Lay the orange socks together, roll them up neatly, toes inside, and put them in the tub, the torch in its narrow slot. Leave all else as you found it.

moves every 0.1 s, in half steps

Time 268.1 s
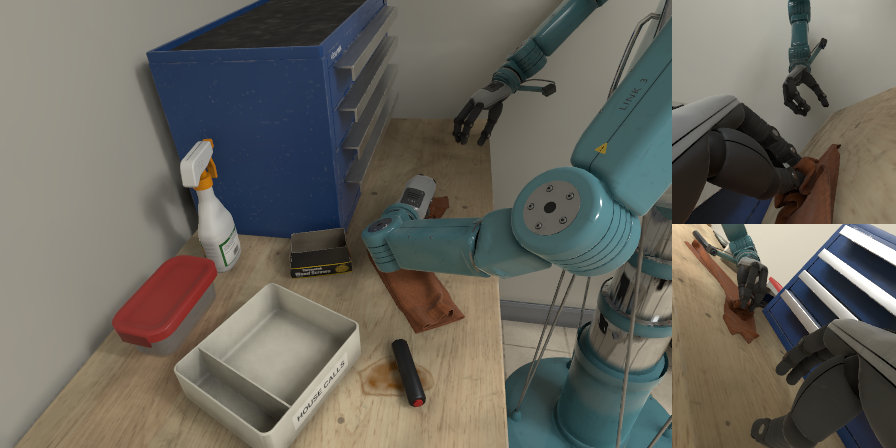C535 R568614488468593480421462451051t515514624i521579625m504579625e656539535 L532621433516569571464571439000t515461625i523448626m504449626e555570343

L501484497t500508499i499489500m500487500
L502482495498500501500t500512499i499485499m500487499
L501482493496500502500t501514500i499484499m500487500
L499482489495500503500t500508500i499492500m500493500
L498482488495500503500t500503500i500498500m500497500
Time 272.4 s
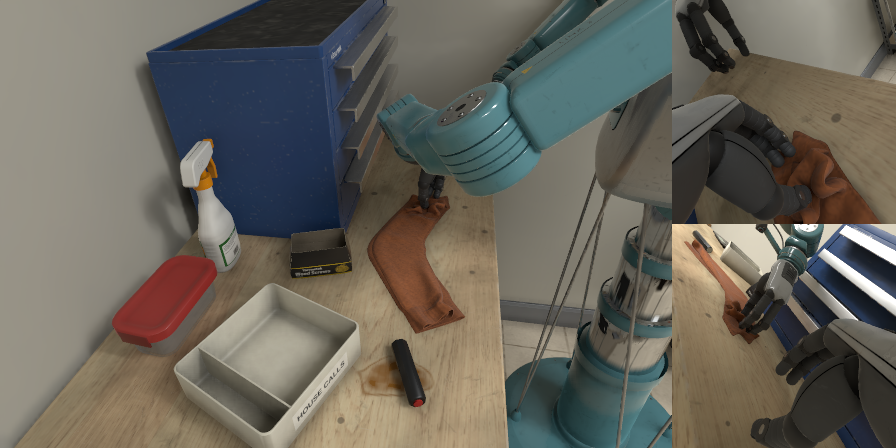C535 R568614488468593480421462451051t515514624i521579625m504579625e656539535 L537623443497600496448495415032t515477624i521429625m504430625e535554359

hold
L500504500
L499506498t501500501
L499506498
L500504500
L500504500
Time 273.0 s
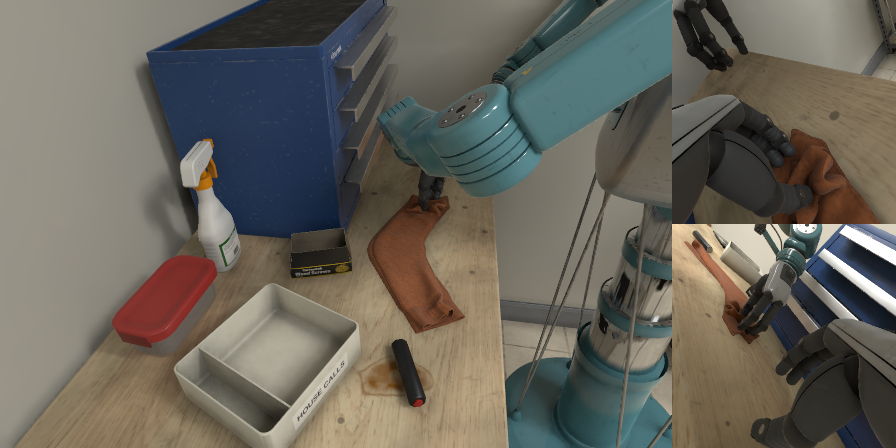C535 R568614488468593480421462451051t515514624i521579625m504579625e656539535 L537624443497600496448495415032t515477625i521429625m504430625e535554359

L500504500t500500499
L500506500
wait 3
L500504500
hold
hold
L499504498t500496500i500502500m500501500
Lt500492499i500504499m500502500
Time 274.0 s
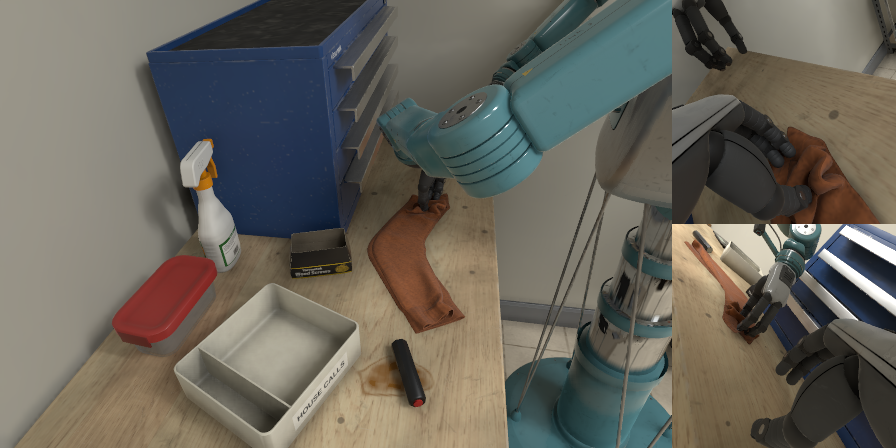C535 R568614488468593480421462451051t515514624i521579625m504579625e656539535 L537625443497600496448495415031t515476624i521431625m504430625e535554360

hold
Lt500495500m500502500
L500504500t500499500i500501500
Lt500501500i500500501
L500504500499500498500t500499500i500501501m500501500
Lt501494499i500504500m500503500
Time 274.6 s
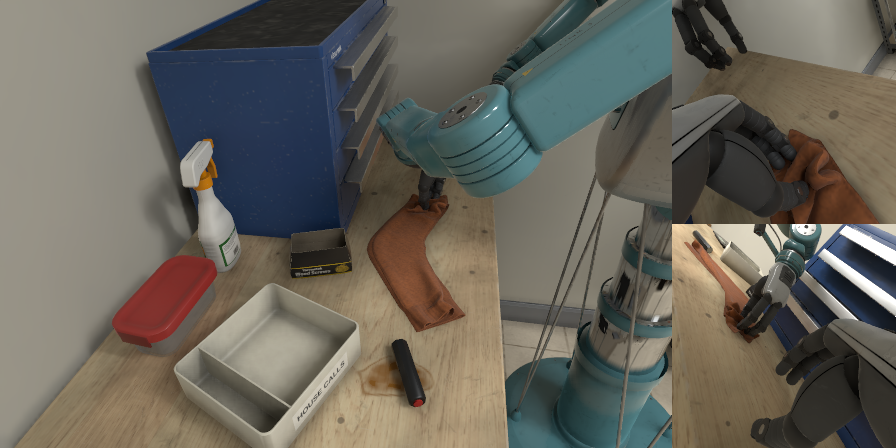C535 R568614488468593480421462451051t515514624i521579625m504579625e656539535 L537625443498600496448495415023t515472624i521434625m504433625e535554360

Lt501488497i499508498m500505499
Lt501486497i499509498m500505499
Lt501489497m500504499
Li500504499m500503499
L500504500t501495499i500504499m500503500
hold
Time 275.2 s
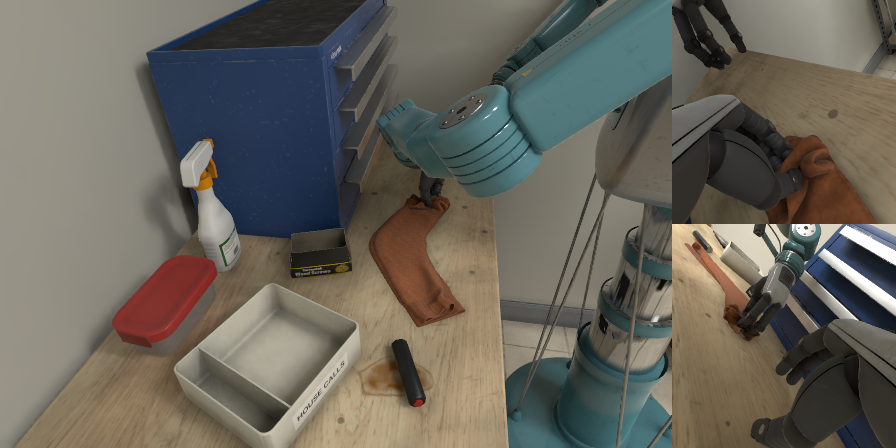C535 R568614488468593480421462451051t515514624i521579625m504579625e656539535 L537625443498600496448495415003t516460621i520443623m504441624e535555360

Lt501495499i500504499m500502500
Lt501494499i500505499m500503500
Lt501494498i500506499
Lt501493498m500503500
Lt501492497i500507498m500503499
Lm500503499
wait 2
L499496498504500500500
L500492496509498500500
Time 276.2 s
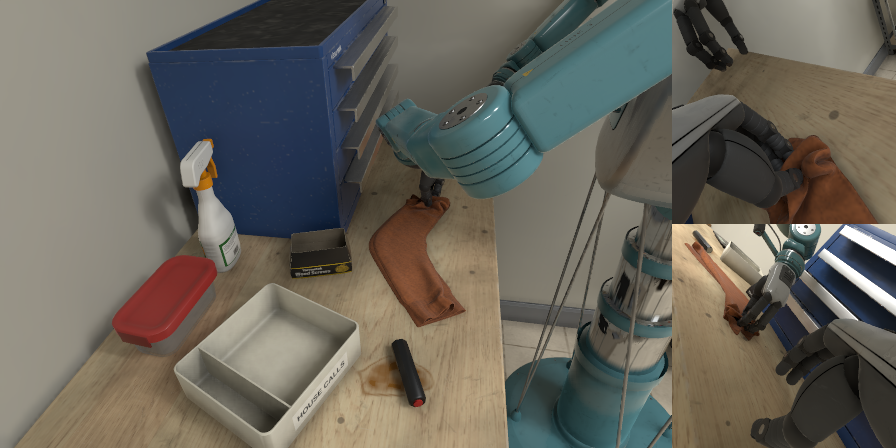C535 R568614488468593480421462451051t515514624i521579625m504579625e656539535 L537624443498600498448497415001t516460622i521444624m504443624e535555360

L499488494513498500500
L497484495516498500500
L496480493517496502500t500491497
L498480492519496501500
L497480490520496499500m500503499
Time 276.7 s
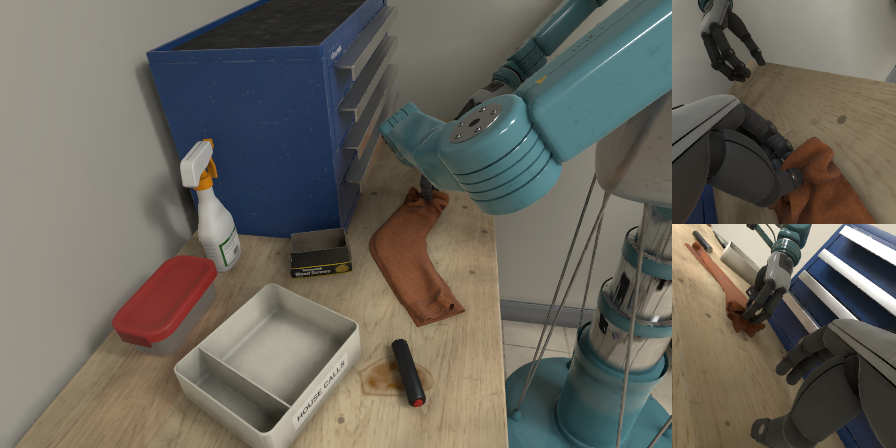C535 R568614488468593480421462451051t515514624i521579625m504579625e656539535 L536620442497599512450509414001t516459622i521444624m504443624e537554351

L494482489520498499500i499507497
L494484489520498499500
L496486488518498499500t501491497
L493488488516498500500
L494490489514498501500i500508498
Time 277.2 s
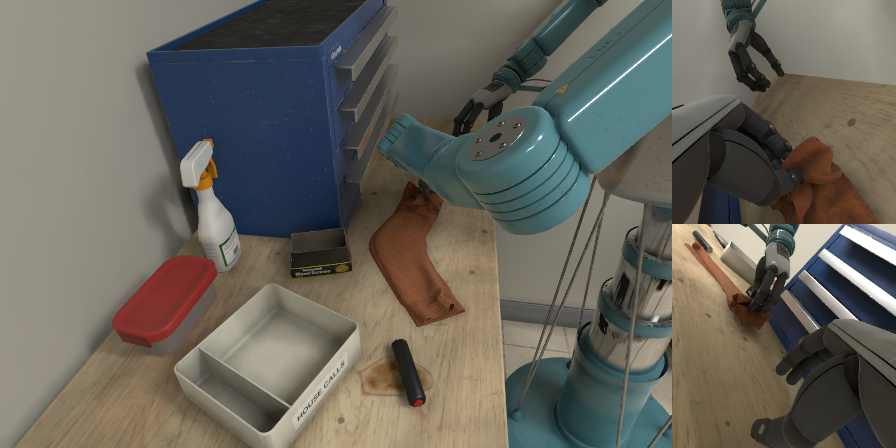C535 R568614488468593480421462451051t515514624i521579625m504579625e656539535 L534616439497596528452523415000t516459622i521443624m504444624e539554342

L497494495509498500500
hold
Lt501490497m501503499
Li499508497
hold
Li499509497m500504499
hold
Lt501489496
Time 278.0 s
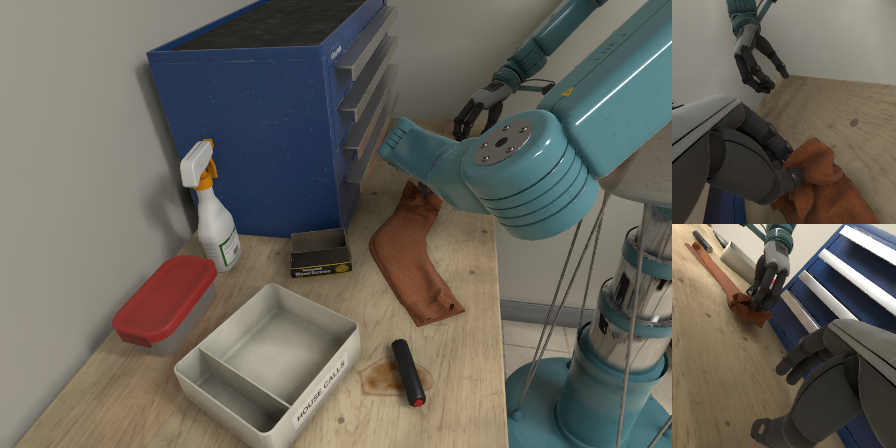C535 R568614488468593480421462451051t515514624i521579625m504579625e656539535 L534615439497595531453526416000t516459623i520444625m504445624e540554340

hold
L499498498502500499500
L498494492508498498500
L495492487512498496500
L493492483515498494500
L491492482519496492500i500510496
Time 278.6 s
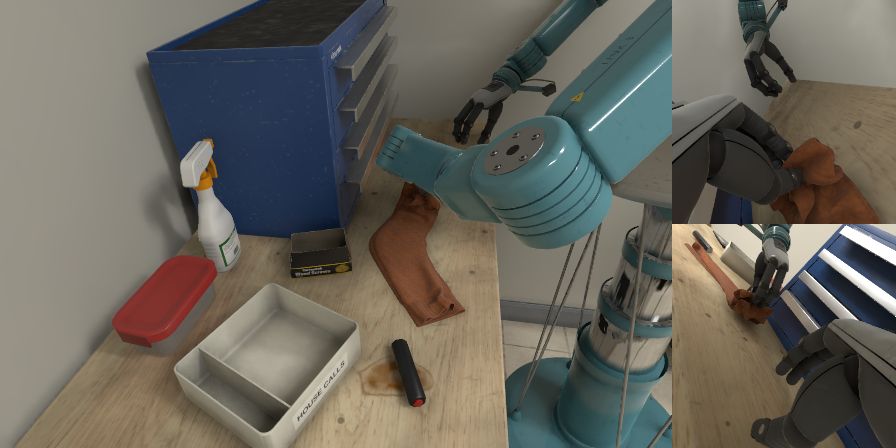C535 R568614488468593480421462451051t515514624i521579625m504579625e656539535 L534614437500593537454533417000t516459623i520444625m504445624e542555337

L490492481521496493500
L489492479521496493500
L487496475523496492500
L487498475524496489500
L487502475524498489500
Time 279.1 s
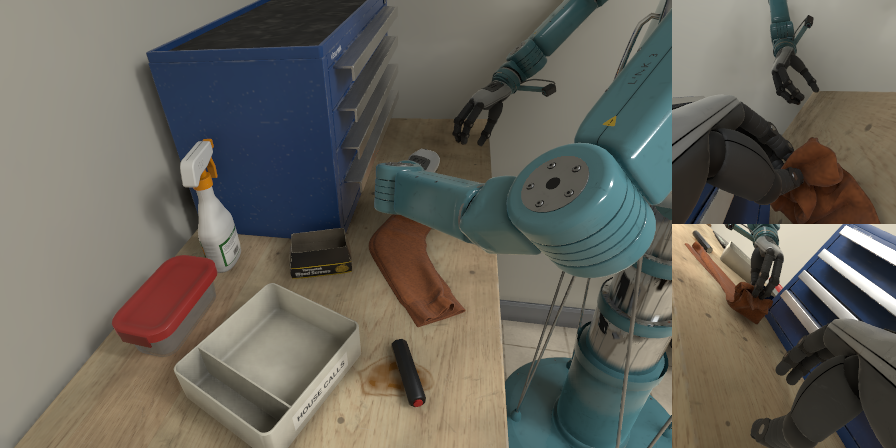C535 R568614488468593480421462451051t515514624i521579625m504579625e656539535 L531612432505583555461552424000t516459623i521444625m504445625e550560331

L486504474524498489500m500504498
L487508475523498488500e520520503
L485510476521498489500e516520509
L486512478519498490500e519528519
L489514479516500491500e519528524
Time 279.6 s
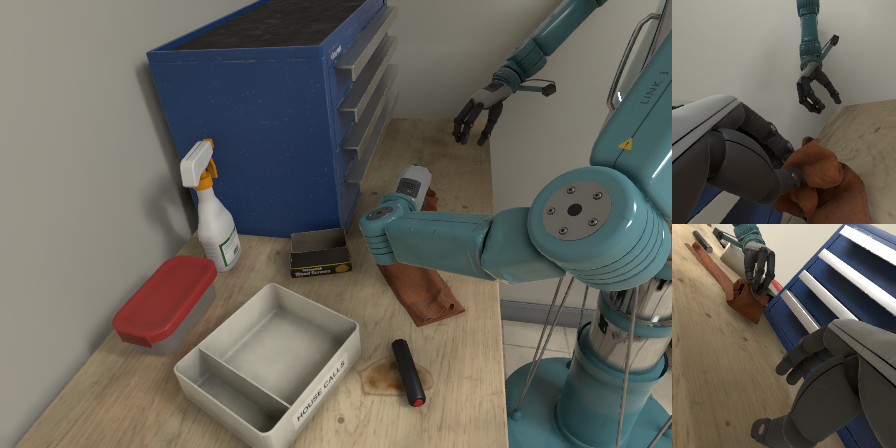C535 R568614488468593480421462451051t515514624i521579625m504579625e656539535 L527613426511570571468570436000t516459623i521444625m504445624e555566333

L491516482511502492500e508520523
L491518487
L493518490501502497500
R500500500 L494516494499504498500
L497516495
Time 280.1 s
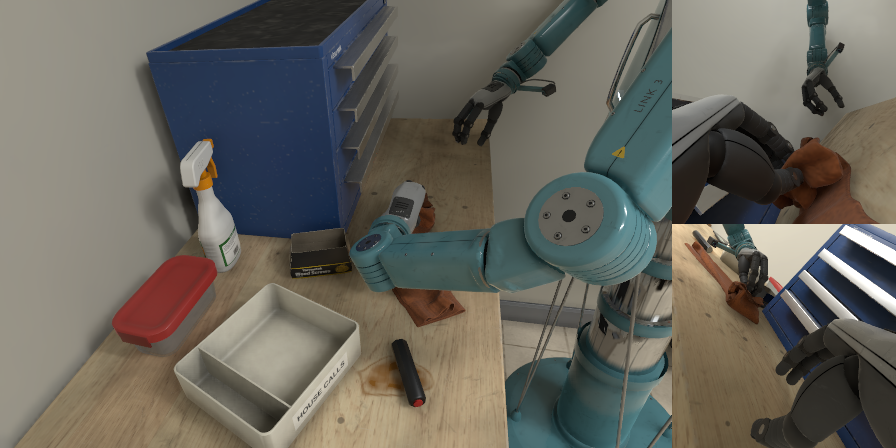C535 R568614488468593480421462451051t515514624i521579625m504579625e656539535 L525617423516565574470575441000t516459623i521444625m504445624e556569338

L497514495499502498500
hold
hold
hold
hold
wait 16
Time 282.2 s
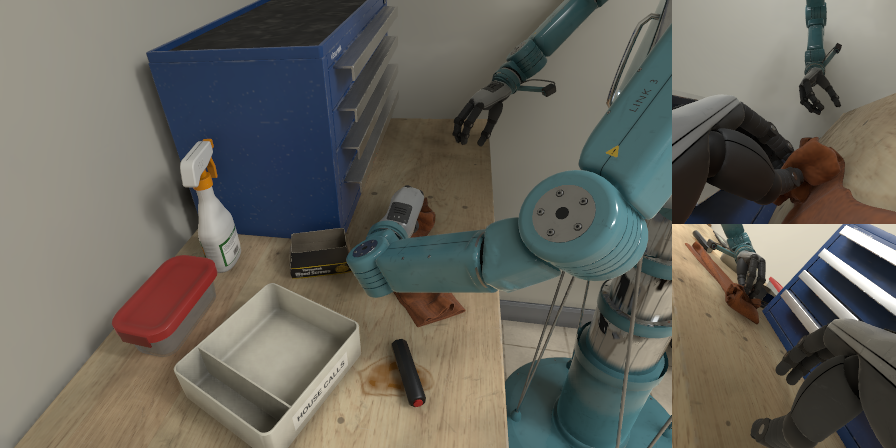C535 R568614488468593480421462451051t515514624i521579625m504579625e656539535 L525619422517566574470575440000t516459623i521444625m504445624e555570340

L497504495487500505500
L494508489474500511500t500495498i499504498m500500499
L495506487467500515500t500505500i500496499m500494500
L497502490466500516500t499511501i500492500m500490501
L498498496467498518500t499512502i500491501m500491501
